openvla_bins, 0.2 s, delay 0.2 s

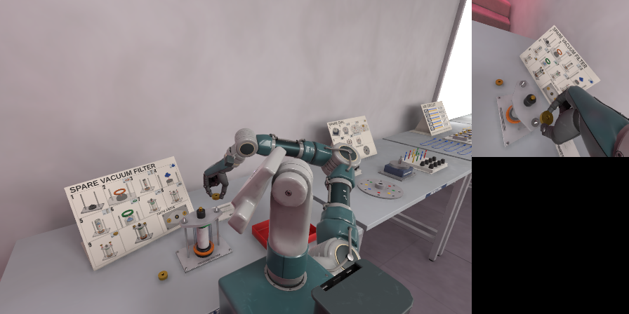R -70 130 837, 1 93 36, -94 -11 31, 14, tips 16 26 124, 15 65 125, 6 45 63, -10 43 56, -22 42 51. Base. Camera 657, -2 -93 -37

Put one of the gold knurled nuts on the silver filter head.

128 128 128 128 128 128 1 128 128 128 128 128 128 128 128 128 128 128 128 128 128 128 128 128 128
